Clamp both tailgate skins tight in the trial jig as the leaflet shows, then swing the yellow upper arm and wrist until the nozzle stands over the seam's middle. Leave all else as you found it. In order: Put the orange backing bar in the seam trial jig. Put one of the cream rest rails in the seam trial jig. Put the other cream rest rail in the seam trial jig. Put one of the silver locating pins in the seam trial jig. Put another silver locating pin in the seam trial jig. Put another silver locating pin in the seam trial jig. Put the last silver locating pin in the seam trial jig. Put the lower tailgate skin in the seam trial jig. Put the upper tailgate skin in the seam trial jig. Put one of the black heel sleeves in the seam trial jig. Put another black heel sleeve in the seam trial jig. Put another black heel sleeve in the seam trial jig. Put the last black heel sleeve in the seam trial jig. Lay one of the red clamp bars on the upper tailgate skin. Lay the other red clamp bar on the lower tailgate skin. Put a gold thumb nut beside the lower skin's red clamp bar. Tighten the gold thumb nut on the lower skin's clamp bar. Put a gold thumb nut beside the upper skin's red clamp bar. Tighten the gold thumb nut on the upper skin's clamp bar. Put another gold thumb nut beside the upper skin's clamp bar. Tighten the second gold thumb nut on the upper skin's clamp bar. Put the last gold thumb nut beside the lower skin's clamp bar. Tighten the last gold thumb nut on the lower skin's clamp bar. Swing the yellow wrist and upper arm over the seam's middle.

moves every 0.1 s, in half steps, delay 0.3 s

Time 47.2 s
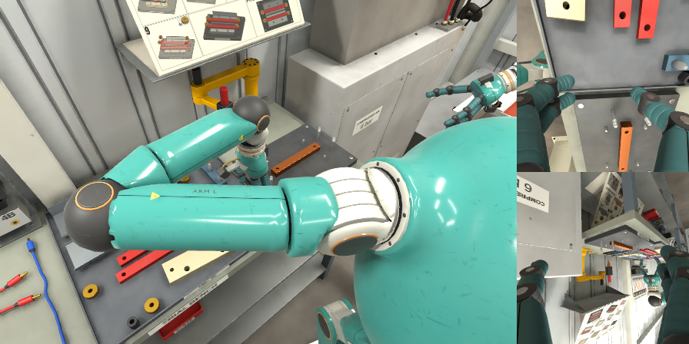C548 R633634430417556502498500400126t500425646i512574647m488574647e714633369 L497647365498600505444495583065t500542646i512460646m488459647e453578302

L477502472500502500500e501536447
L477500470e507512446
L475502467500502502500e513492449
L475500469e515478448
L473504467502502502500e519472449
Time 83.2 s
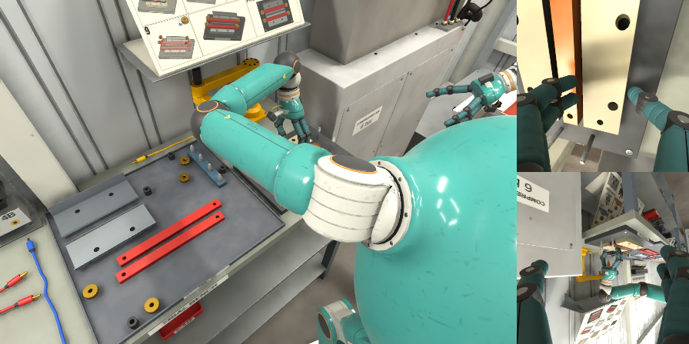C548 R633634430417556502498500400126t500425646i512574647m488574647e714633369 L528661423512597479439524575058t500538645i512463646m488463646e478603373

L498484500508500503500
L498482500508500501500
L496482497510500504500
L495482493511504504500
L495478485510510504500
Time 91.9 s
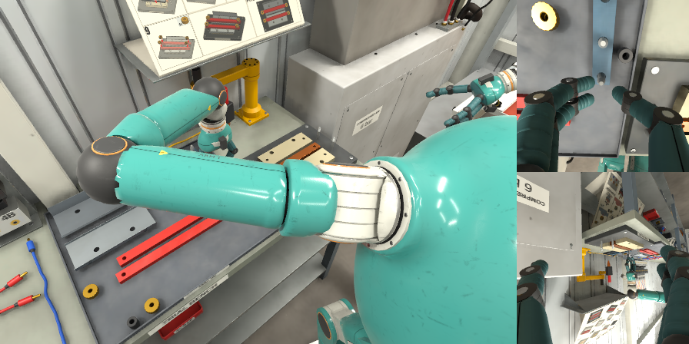C548 R633634430417556502498500400126t500425646i512574647m488574647e714633369 L476655389500600501578500563020t500519645i512483646m488482646e452581320

hold
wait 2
L500502502
L500506502
L500508502
L501506504
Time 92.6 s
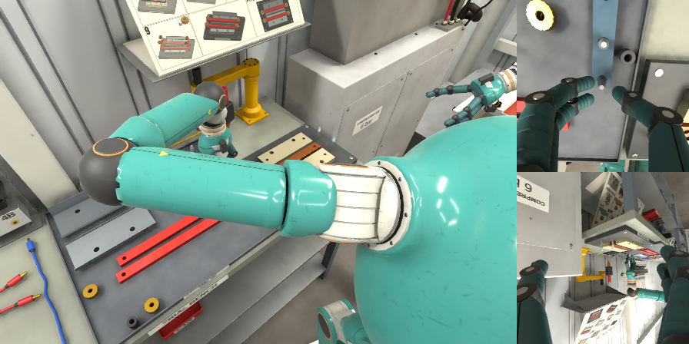C548 R633634430417556502498500400126t500425646i512574647m488574647e714633369 L476657389500600501578499563020t500519645i512483646m488482646e452582320

L501508504
L500510502
L500512500
L502510500
L500510500
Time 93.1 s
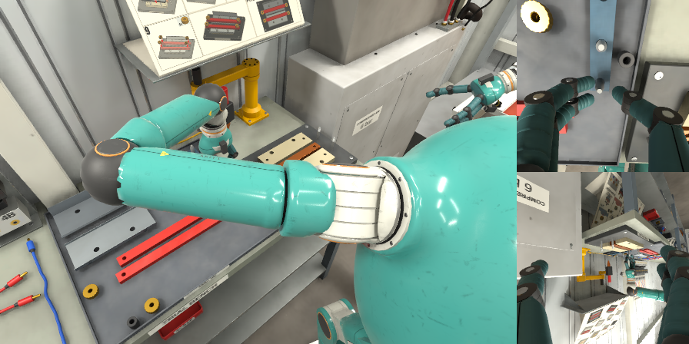C548 R633634430417556502498500400126t500425646i512574647m488574647e714633369 L476659390500600501578500563020t500519645i512483646m488482646e452584321

L500510498
L500508498
hold
hold
hold
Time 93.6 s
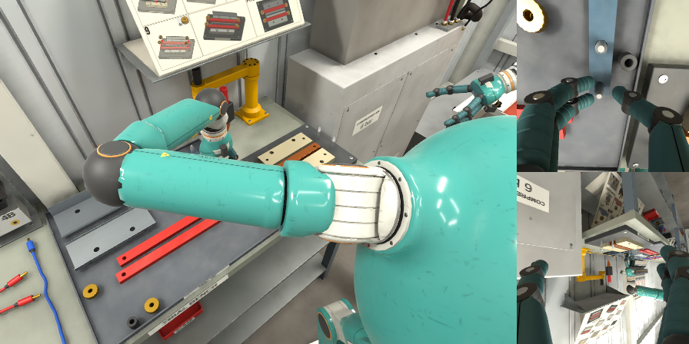C548 R633634430417556502498500400126t500425646i512574647m488574647e714633369 L476662390500600501578499563020t500519645i512483646m488482646e452585322

Lt500496500i500504500m500504500
hold
Lt500495500
Lt500495500i500504500m500504500
Lt500496500i500504500m500504500
Lt500496500i500504500m500504500
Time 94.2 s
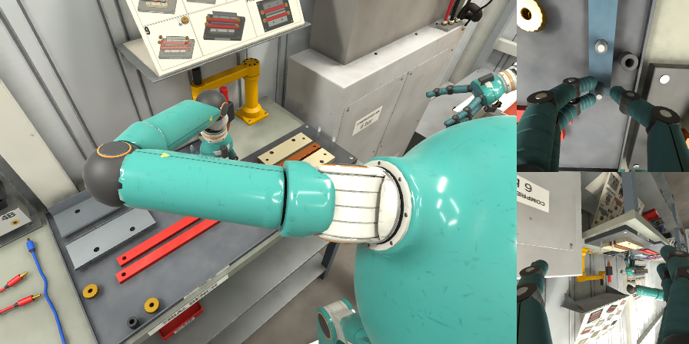C548 R633634430417556502498500400126t500425646i512574647m488574647e714633369 L476662390500600501578499563012t500515645i512486646m488486646e452585322

Lt500496500i500504500m500504500
Lt500496500i500504500m500504500
Lt500500501i500504500m500504500
Lt500498499i500501499m500501499
Lt500495497i500503498m500503498
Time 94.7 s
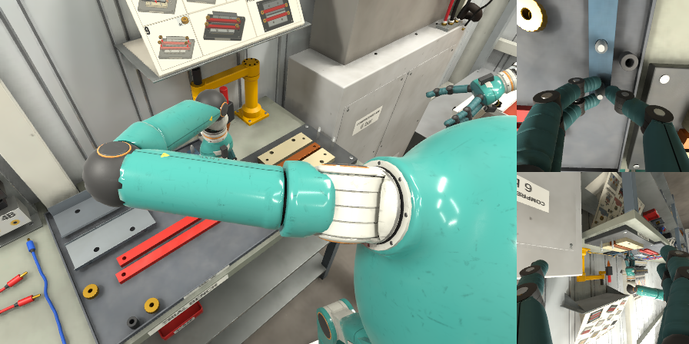C548 R633634430417556502498500400126t500425646i512574647m488574647e714633369 L476662390500600501578499563003t500510646i512490647m488490647e452585322

Lt500491495i500504497m500504497
Lt500492496i500505498m500505498
Lm500505498
Lt500496499i500503499m500502500
hold
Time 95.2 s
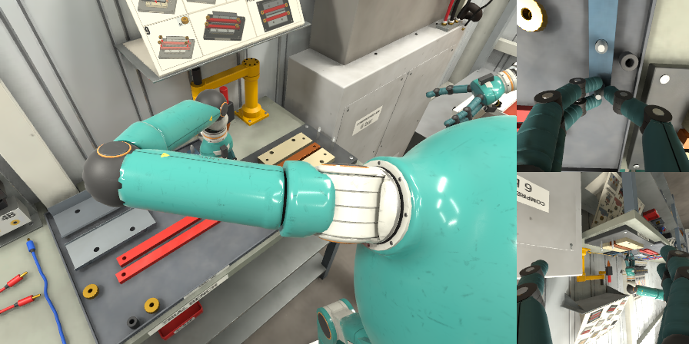C548 R633634430417556502498500400126t500425646i512574647m488574647e714633369 L476662390500600501578500563000t500508644i512491646m488492645e452585322

hold
Li500504499m500503499
L500500502
L502498502
L502496502
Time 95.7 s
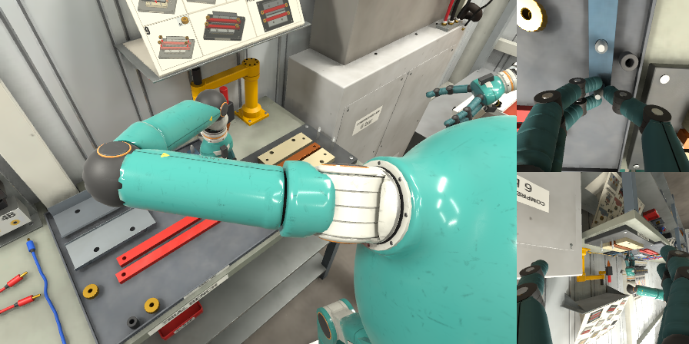C548 R633634430417556502498500400126t500425646i512574647m488574647e714633369 L476662390500600501578499563000t500508645i512491646m488492646e452585322

L502492502
L500488502
L500486502
L502486500
L502484498
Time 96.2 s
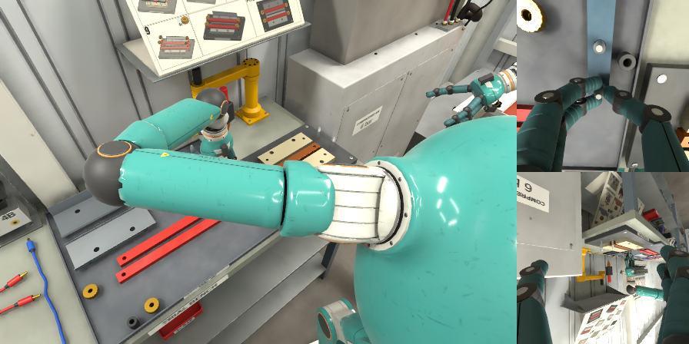C548 R633634430417556502498500400126t500425646i512574647m488574647e714633369 L476661391500600501578500563000t500508645i512491646m488492646e452584322

L504480499
L509476497
L511472496
L515468495
L519464495
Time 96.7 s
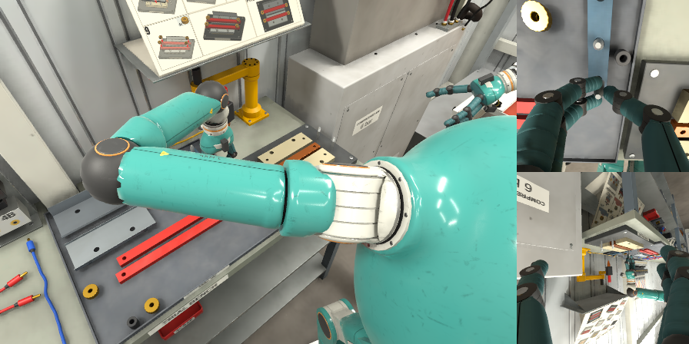C548 R633634430417556502498500400126t500425646i512574647m488574647e714633369 L477656390500600501578499563000t500508645i512491646m488492646e452582321

L525468498
L528472503
L537480507
L547488510e504506533
L554494516
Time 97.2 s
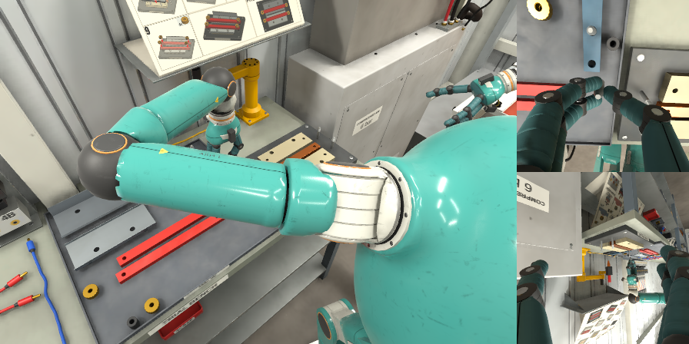C548 R633634430417556502498500400126t500425646i512574647m488574647e714633369 L483647390500600501578499563000t500508645i512491646m488492646e452580322

L555496522
L556500526
L556502530
L550502537
L545500542
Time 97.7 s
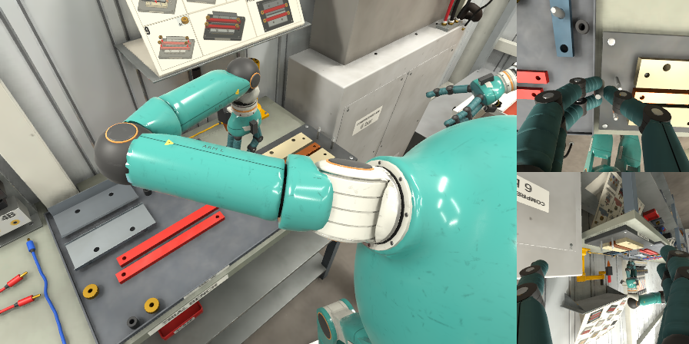C548 R633634430417556502498500400126t500425646i512574647m488574647e714633369 L497645395500600501578500563000t500508645i512491646m488492646e454584334

L541500544
L541500544
L539500541
L540500539
L542504540
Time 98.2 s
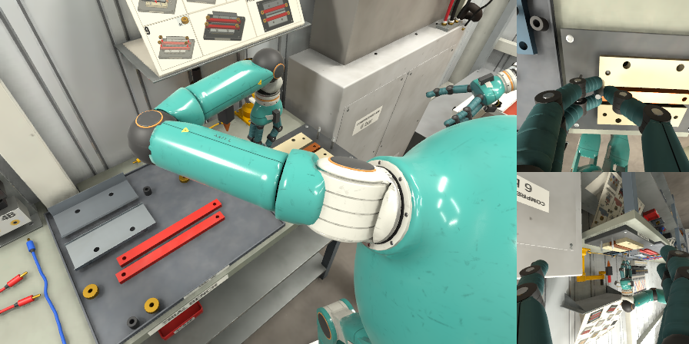C548 R633634430417556502498500400126t500425646i512574647m488574647e714633369 L510645406500600500578500563000t500508645i512491646m488492646e460591350

L543504544
L543504546
L541500546
L538502541
L533504534
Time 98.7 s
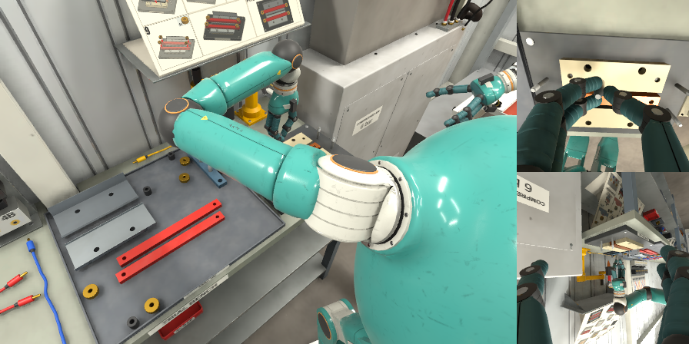C548 R633634430417556502498500400126t500425646i512574647m488574647e714633369 L522646419500600500578500563000t500508645i512491646m488492646e469594364

L526508527
L517512519
L512518510
L509520506
L505520505
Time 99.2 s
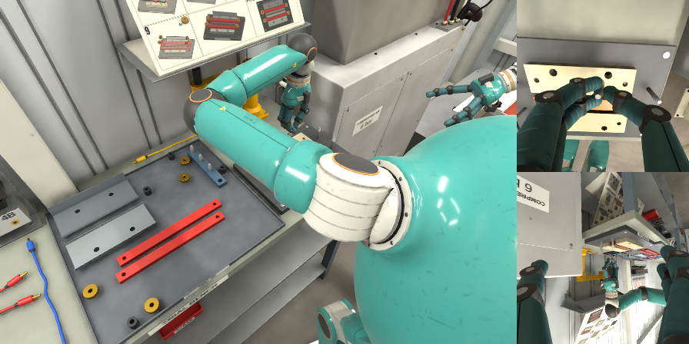C548 R633634430417556502498500400126t500425646i512574647m488574647e714633369 L529648427500600500578500563000t500508645i512491646m488492646e477596373

L505516505
L505510505
L504504503
hold
hold
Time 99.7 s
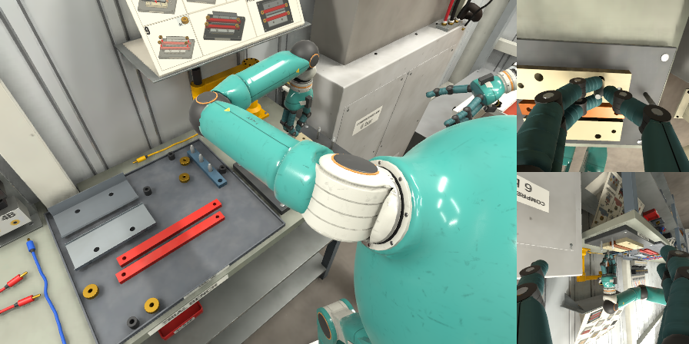C548 R633634430417556502498500400126t500425646i512574647m488574647e714633369 L531652428500600500578500563000t500508645i512491646m488492646e479598374

L500502500497500504500
L498504498497500506500
L500504498497502508500
L500504500497502508500
L500502500497500504500
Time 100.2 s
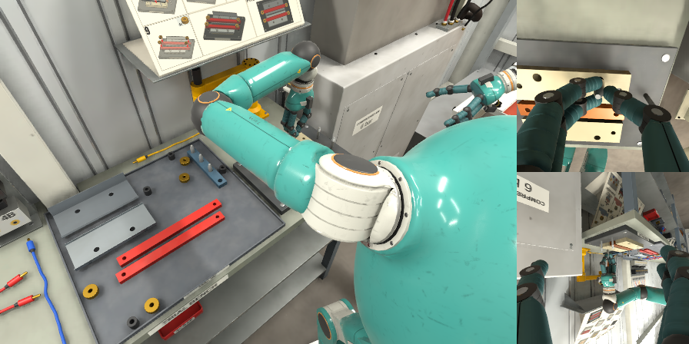C548 R633634430417556502498500400126t500425646i512574647m488574647e714633369 L531653428498600499578502563000t500508645i512491646m488492646e480598375

L500500500
hold
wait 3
L502504500
L502506500
L500508500
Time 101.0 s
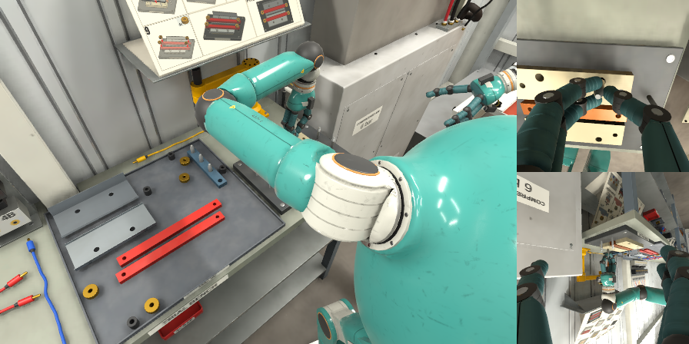C548 R633634430417556502498500400126t500425646i512574647m488574647e714633369 L531653428495600497578506562000t500508645i512491646m488492646e481598376

L498508500
L500508500
L500506500
L502506500
L502506500
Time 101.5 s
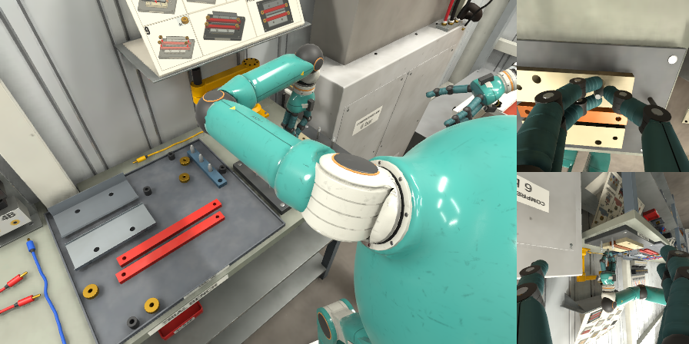C548 R633634430417556502498500400126t500425646i512574647m488574647e714633369 L531656428495600497578505562000t500508645i512491646m488492646e481599376

L500506500
L500506500
L500504500
hold
hold
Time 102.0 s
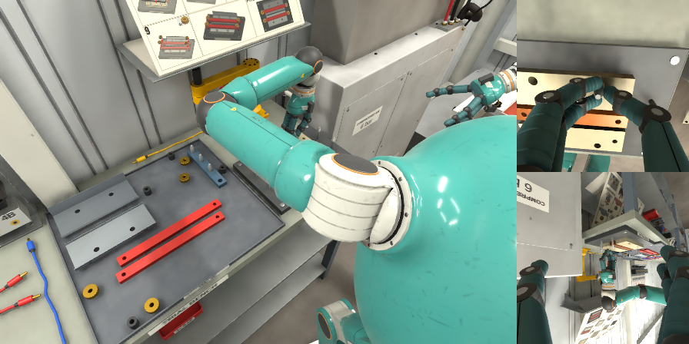C548 R633634430417556502498500400126t500425646i512574647m488574647e714633369 L531657428495600497578506562000t500508645i512491646m488492646e482600376

L500502500
L500504502
L500504502
hold
hold
hold
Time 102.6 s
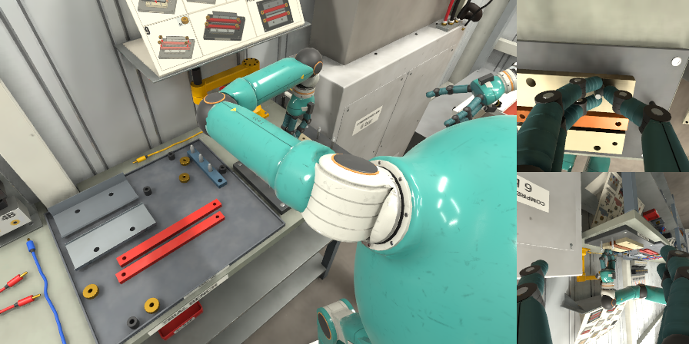C548 R633634430417556502498500400126t500425646i512574647m488574647e714633369 L531658428495600497578506562000t500508645i512491646m488492646e482600376

L500500500t500499499i500501499m500500499
Lt500506500i500495500m500494500
Lt500511500i500491500m500490500
Lt500511501i500491500m500490501
Lt500507501i500492500m500492501
Li500497501m500497501
Li500499500
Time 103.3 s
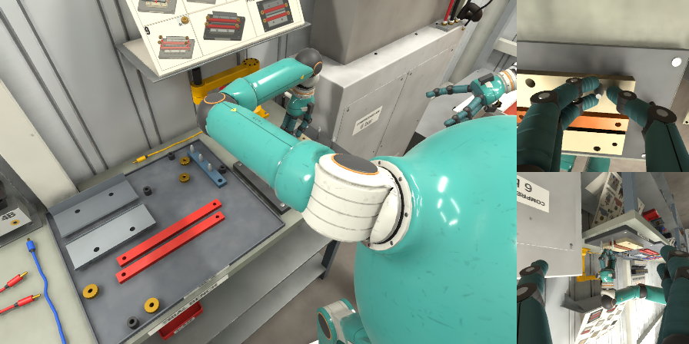C548 R633634430417556502498500400126t500425646i512574647m488574647e714633369 L531658428495600497578506562018t500518645i512483646m488483646e482601376

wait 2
L498498500t500501500i500499500m500499500
L498494498
L498490498500500498500
L498486498501500496500t500501500
L500484498503500496500i500499500
L500482498503498496500
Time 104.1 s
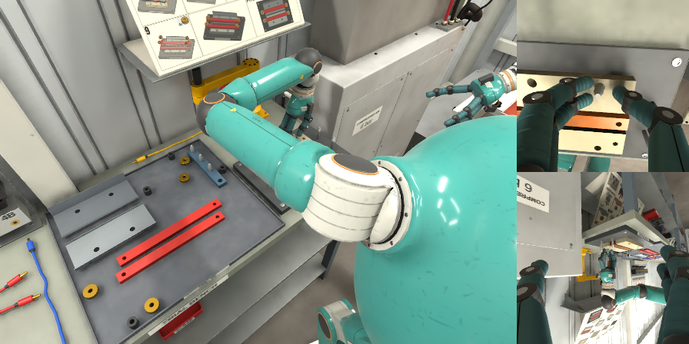C548 R633634430417556502498500400126t500425646i512574647m488574647e714633369 L530657428495600497578505562022t500520646i512481646m488480647e481600376

L497482495503498496500
L492484490501500496500
L483488481
L477490472500500498500e470486474
L472490463
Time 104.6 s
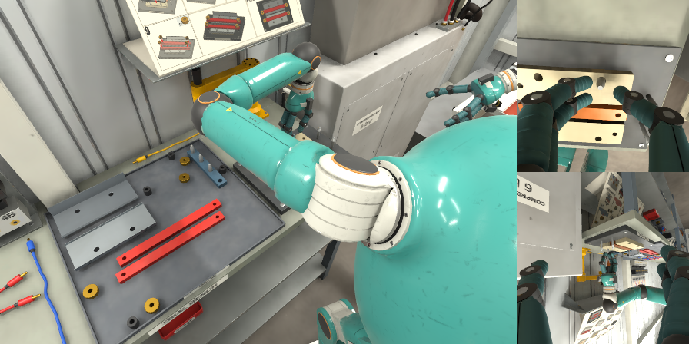C548 R633634430417556502498500400126t500425646i512574647m488574647e714633369 L530653427499600500578501563024t500521646i512480646m488480647e478598374

L469492458
L469494458
L468494460
L466496460
L462498459
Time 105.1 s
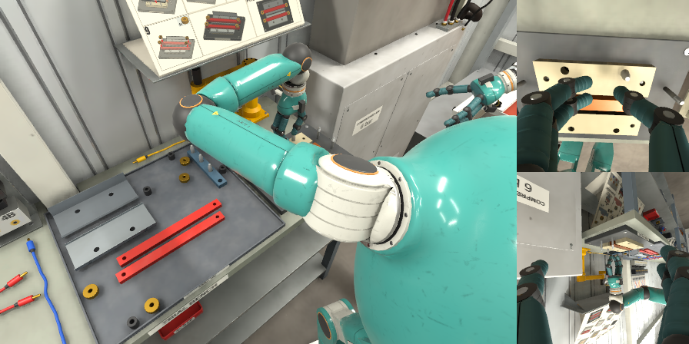C548 R633634430417556502498500400126t500425646i512574647m488574647e714633369 L523650418500600500578500563024t500521646i512480646m488480647e469595364

L460500461
L458500462
L458500462
L460500463
L459500465
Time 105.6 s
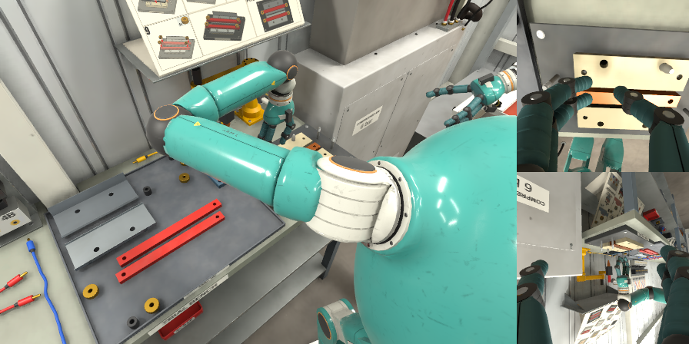C548 R633634430417556502498500400126t500425646i512574647m488574647e714633369 L512649406500600500578500563024t500521646i512480646m488480647e461592352

L459498467
L459500468
L458500472
L457502476
L459504481
